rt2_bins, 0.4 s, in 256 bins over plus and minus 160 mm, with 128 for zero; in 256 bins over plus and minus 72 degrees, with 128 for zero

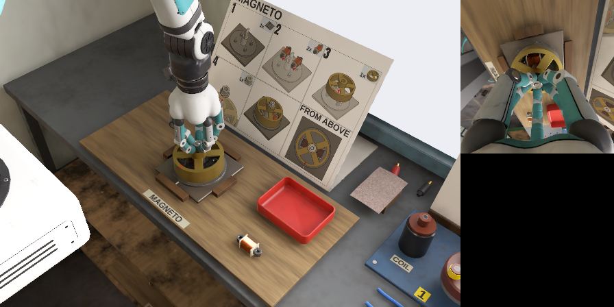R 519 117 95, 0 -1 -100, 41 -91 1, 15, tips 0 -14 145, 14 -3 145, 9 14 147, -8 12 146, -17 -7 148. Camera 40 -462 817, 49 50 -71, 70 -71 -1

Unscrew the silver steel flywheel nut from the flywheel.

0 128 128 128 128 129 138 218 128 128 128 128 128 128 128 128 128 128 128 128 128 128 128
